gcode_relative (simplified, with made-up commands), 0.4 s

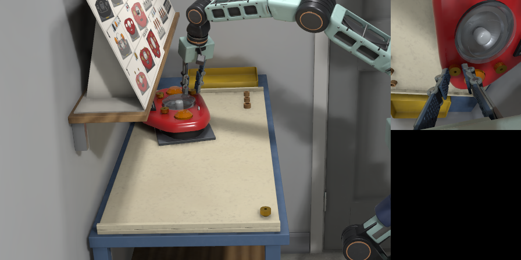R 687 -247 104, 16 -30 -94, 89 46 0, 30. Base. Camera 524 1719 809, 7 -91 -40, -100 -6 -5

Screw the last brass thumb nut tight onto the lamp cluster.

G91 G1 X-3.9 Y10.5 Z25.5 A0.0 B0.0 C0.2 S33.4
